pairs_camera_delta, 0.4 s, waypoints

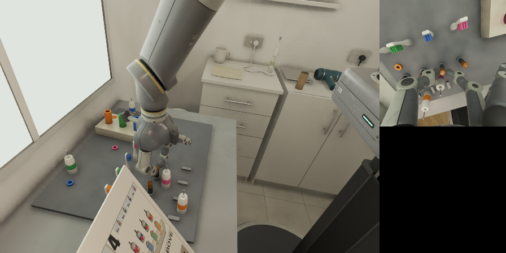R -94 110 615, -6 77 63, 51 -52 69, 11, tips 0 -18 176, 30 125 157, 0 16 179, -30 124 157. Base. Camera 523, 10 -81 -58

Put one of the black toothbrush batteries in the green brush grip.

position x=+0 y=+0 z=+0 grip=-11 thumb thumb_x=+0 thumb_y=+9 thumb_z=-4 index index_x=+0 index_y=-9 index_z=+8 middle middle_x=+0 middle_y=-15 middle_z=-7 ring ring_x=+0 ring_y=-10 ring_z=+8 | base forward=+0 left=+0 turn_left=+0.0
